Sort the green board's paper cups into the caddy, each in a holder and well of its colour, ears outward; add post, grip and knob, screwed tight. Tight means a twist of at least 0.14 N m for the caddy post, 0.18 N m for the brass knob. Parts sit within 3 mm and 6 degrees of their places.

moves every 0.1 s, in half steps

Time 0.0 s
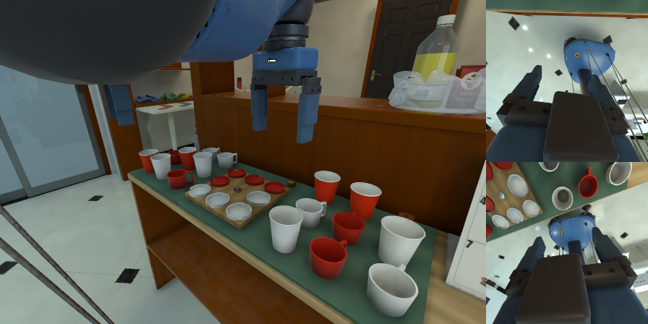C522 R517526344500600500562500422094e488488273 L434524369500600500563500422094e396490304

hold
B502503502
B508511506
B516522511
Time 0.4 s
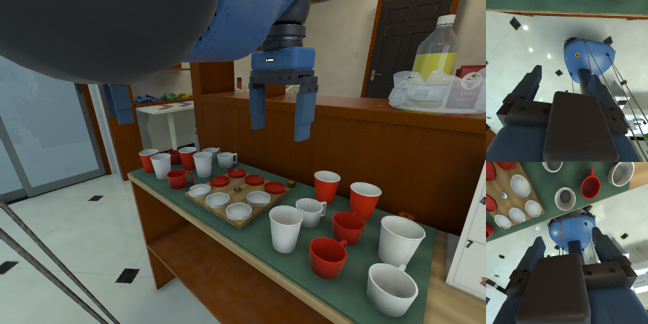C522 R516525347500600501563501423094e488488275 L433523372500600501564501423094e395490306

B523533517
B528541521
B532546524
B534548525
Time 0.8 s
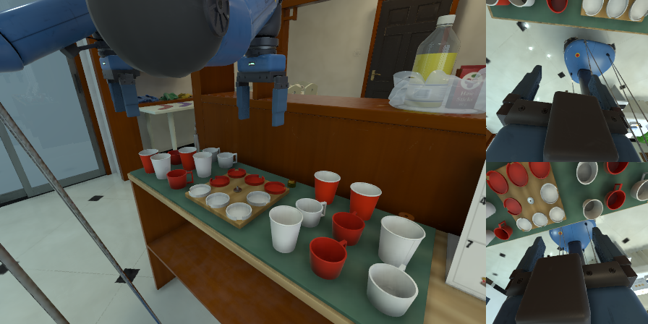C522 R509526378500600500568500427094e486488300 L424524396500600500569500427094e392490325

B533548525
B530545524
B526538521
B521530516
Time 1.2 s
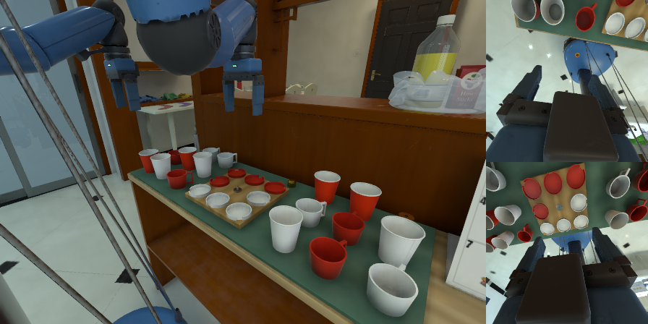C522 R501526403500600500573500431094e482488328 L415524417500600500573500432094e386490346

B514520511
B507510505
hold
hold
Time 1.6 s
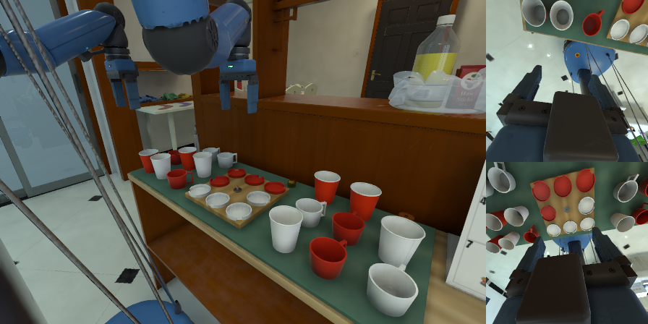C522 R498526411500600500574500433094e481488336 L411524423500600500574500433094e384490352

hold
hold
hold
R508502498500502500496 L504502506502500498496
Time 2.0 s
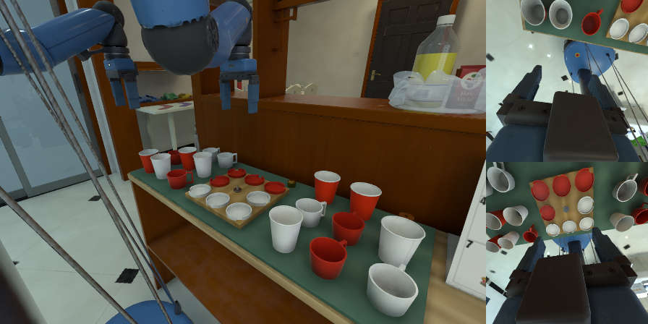C522 R498526410500600500574500433094e481488335 L412524422500600500574500433094e384490352

R523500483500506500500 L512500505504500498500
R544498461500510500500 L522498501504500498500
R564498444500516500506 L532498502504498498507
R582498431500520500500 L546498505504498496500
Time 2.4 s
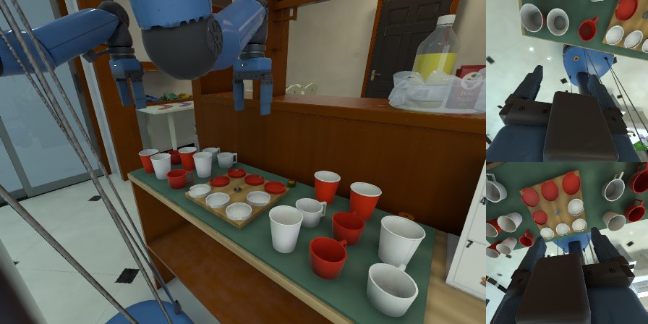C522 R509526401500600500567501426090e483490331 L417524423502600503575501434090e383490353

R593500424500522500500 L556500509
R599502422498524498500 L561504514500498498500
R601500422498526498500 L565510514
R601500420498526498500 L561520512498498500500
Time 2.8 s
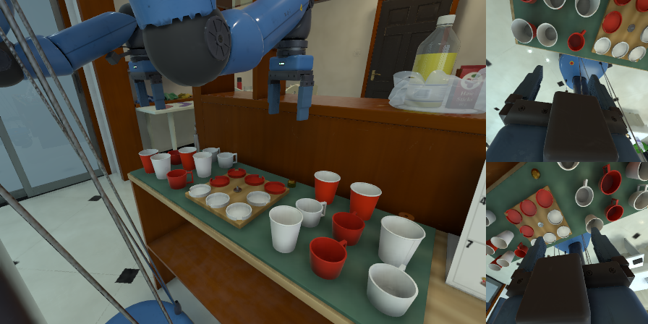C522 R531526384500600500552500415090e486491322 L431525426502600504576501434090e383492362

R599500418500524498500 L554530507496498502500
R599500418500524500500 L542540505494500502500
R599502420498524500500 L530548502494500502500
R588514429498522498500 L518558501496500502500
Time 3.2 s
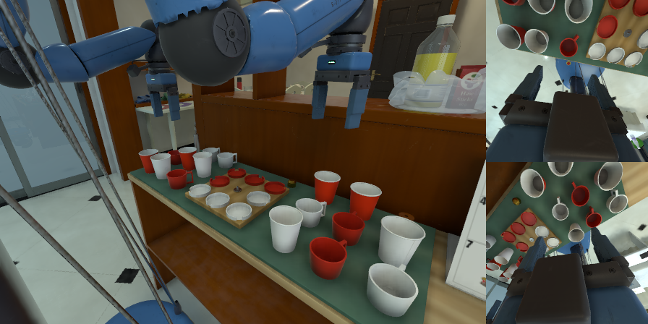C522 R552526366499600500536501407090e492491319 L439535427500600500576500435090e387494369

R574532442498518498500 L510564501
R551558459498512500500 L504560502
R532578476498508498500 L500552500
R515586489 L498542500
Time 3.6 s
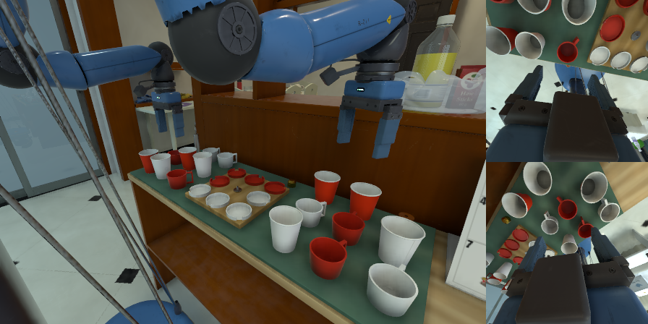C522 R562540358500600500528500404090e495491317 L440548427500600499576500435090e387494369

R504582496 L498534500
R500560500 L498522500
R500536502 L500512500
R500516502 L500506500
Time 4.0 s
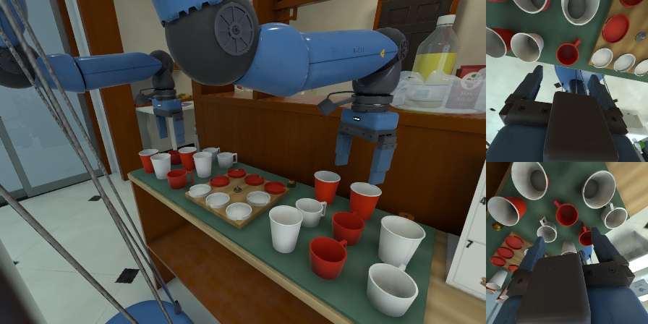C522 R562552358500600499528499404090e494491317 L440552427500600499576500435090e386493368

hold
R498500500
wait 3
L500498498
hold
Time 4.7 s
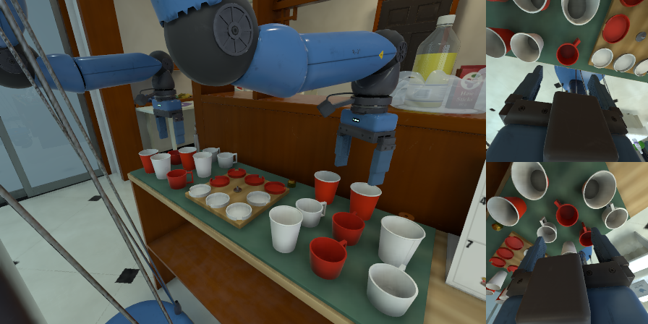C522 R562552358500600499528499404090e494491316 L440553427500600500576500435090e386493368

hold
hold
R500504500 L500504500
R500514500e502514500 L500514500e500514500
R500528500e502532500 L500528500e500532500
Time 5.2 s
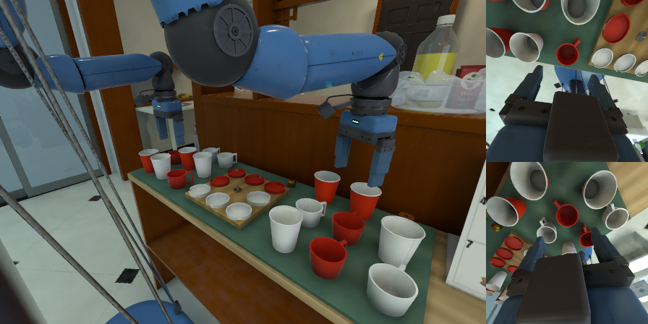C522 R562553358500600499528499404090e494492317 L440553427500600500576500435090e386494368

R500542500e500542500 L500542500e500542500
R500552500e502542500 L500552500e500542500
R500550500e502540500 L500550500e500540500
R500540500e502540500 L500540500e500540500
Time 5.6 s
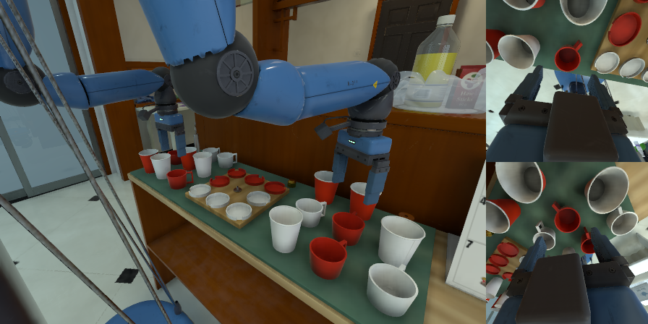C522 R562564358500600499528499404090e494501317 L440565427500600499576500435090e386504368

R500538500e500540500 L500538500e500540500
R500538500e500540500 L500538500e500540500
R500538500e500540500 L500538500e500540500
R500538500e500540500 L500538500e500540500
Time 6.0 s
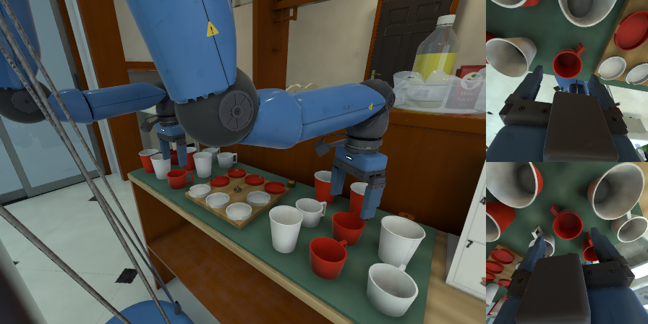C522 R562572358500600499528499404090e494510317 L440572427500600500576500435090e386512368

R500534500e500540500 L500534500e500540500
R500524500e500538500 L500524500e500538500
hold
hold
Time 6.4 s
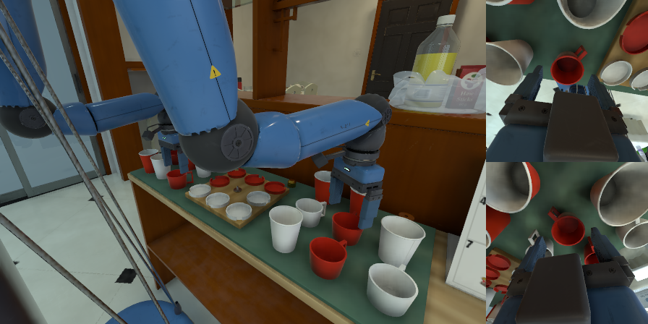C522 R562578358500600499528499404090e494517317 L440578427500600500576500435090e386520368

hold
hold
hold
L500512498
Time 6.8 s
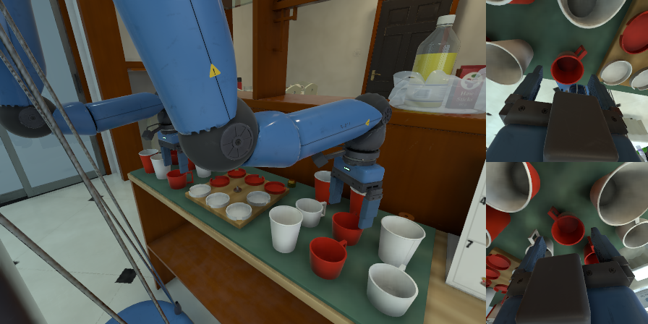C522 R562578358500600499528499404090e494517317 L440578427500600500576500435090e386519368

L500524496
L500536498
L500540500502500500500
L500532500
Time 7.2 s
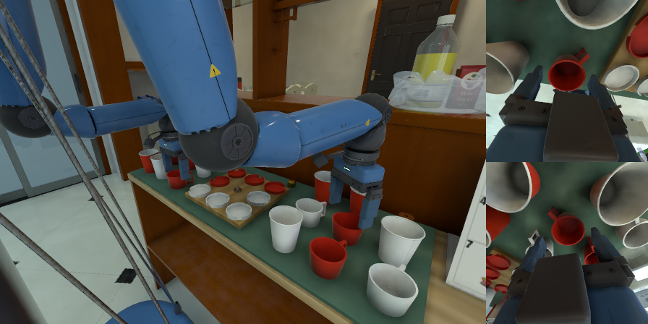C522 R562578358500600499528499404090e494517317 L440584427500600500576500435090e386519368

L500520500500500500476
L500510500
hold
hold
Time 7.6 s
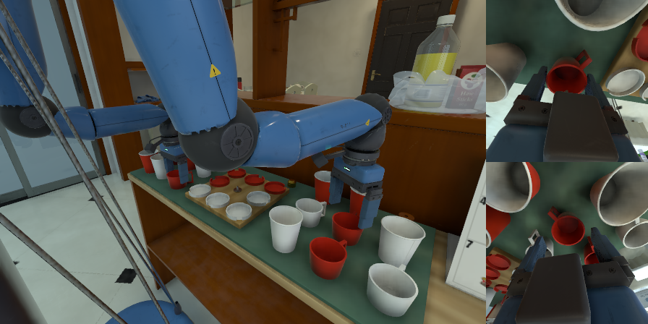C522 R562578358500600499528499404090e494517317 L440588427500600500576500435070e386519369

hold
hold
L500498500500500500496
L500488500
L500472500
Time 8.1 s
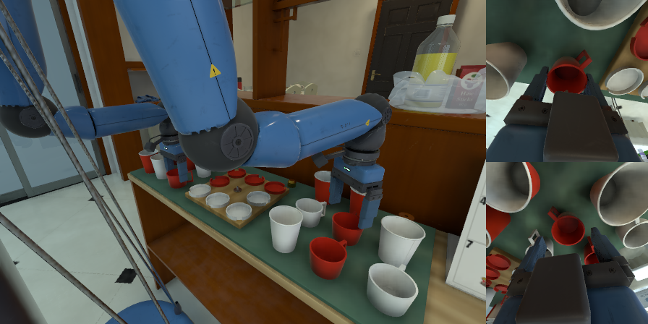C522 R562578358500600499528499404090e494517317 L440587427500600500576500435069e386519369

L502446500500498500500
L506426500500496500500
L522418505500486500500
L541422511500472500500
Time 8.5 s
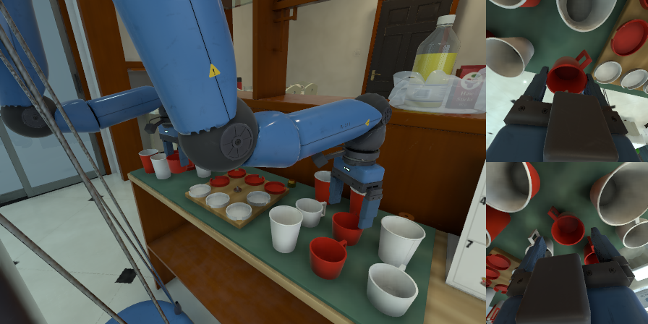C522 R562578358501600499528499404090e494517317 L444571427500600501581500441069e387520369

L567442518498454500500
L591466524498438500500
L606484529500426500500
L616496529500420500500
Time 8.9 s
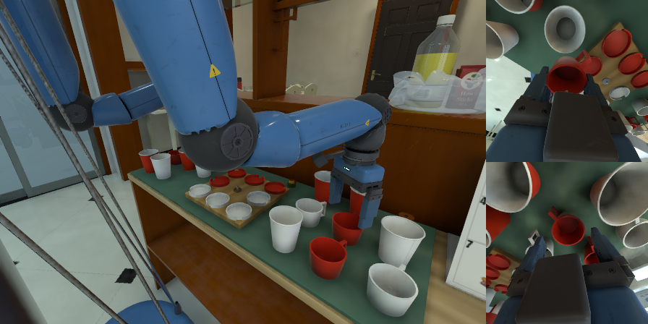C522 R562578358501600499528499404090e494517317 L464564433499600500599501487069e400520382

L618498529500418498500
L614498529500420498500
L599500526500432498500
L579504521500444498500
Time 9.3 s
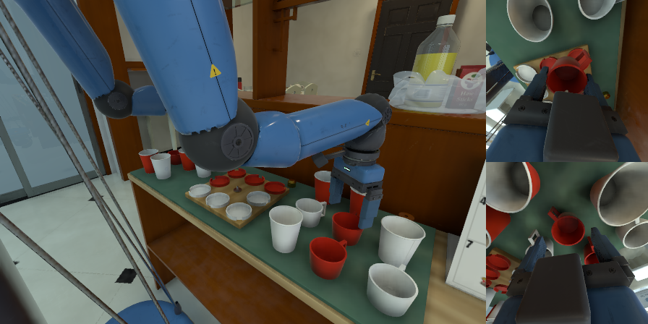C522 R562578358500600499528499404090e494517317 L487564439499600500591501541069e420514394

L553518513500462498500
L532536508502478498500
L512552503502490498500
L502556502
